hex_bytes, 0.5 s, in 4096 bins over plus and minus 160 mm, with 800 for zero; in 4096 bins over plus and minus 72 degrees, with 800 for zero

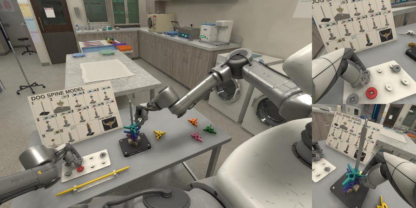R -92 503 639, -31 93 -20, -63 -4 78, 0, tips 17 41 133, 17 63 135, 7 49 67, -11 47 60. L -372 608 504, 36 91 21, 48 1 -88, 10, tips 15 -31 134, 16 -68 135, 7 -47 79, -11 -44 70. Base. Camera 1394, 0 51 86, 100 0 0

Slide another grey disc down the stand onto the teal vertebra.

800800800800800800E8F7ED7A18087F58418088027EC8858017E287E800800800800800800FFF8067F380280C8048028007FF7F18007F97F1800800800
